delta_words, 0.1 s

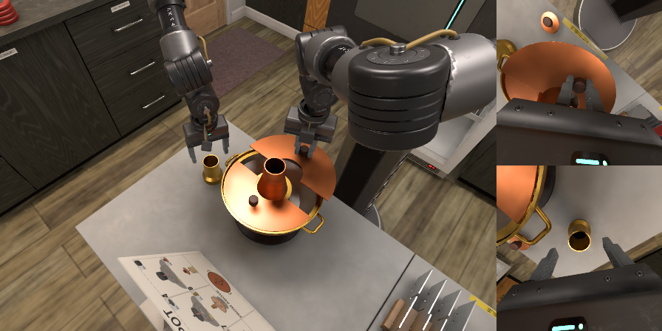R -106 688 539, 0 100 0, -93 0 -36, 84. L 147 604 485, 1 100 0, 95 -1 -31, 23. Base. Camera 809, 1 81 59, 100 -1 0

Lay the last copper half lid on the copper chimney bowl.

R right 0 L left 24 down 13 near 10 cw 1 close 11 B500500500
